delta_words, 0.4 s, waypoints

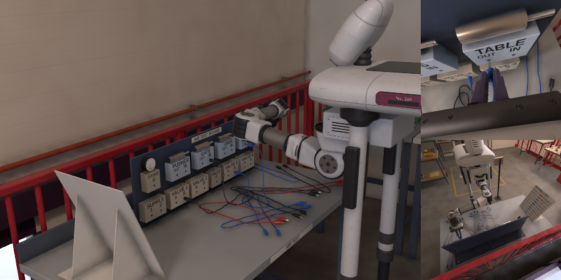R 163 644 2081, -51 77 39, 61 0 79, 11. Base. Camera 824, -1 29 96, 100 4 0

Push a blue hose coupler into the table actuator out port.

R left 8 away 6 tipaway 0 close 11
